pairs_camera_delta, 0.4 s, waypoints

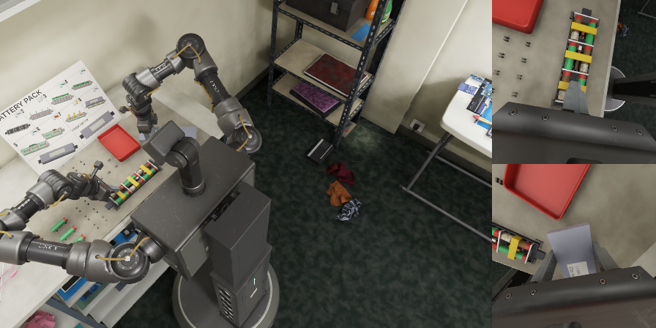R -401 -127 1551, -1 55 84, -3 -84 55, 65. L -502 98 1423, 34 12 93, 77 53 -35, 0. Base. Camera 2172, 0 -54 -84

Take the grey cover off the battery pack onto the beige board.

R: position x=+24 y=-40 z=+54 rotation rx=+0.4 ry=+6.0 rz=+9.0 grip=-10 | L: position x=+0 y=+0 z=+0 rotation rx=+0.1 ry=+0.1 rz=+0.0 grip=+1 | base forward=+0 left=+0 turn_left=+0.1
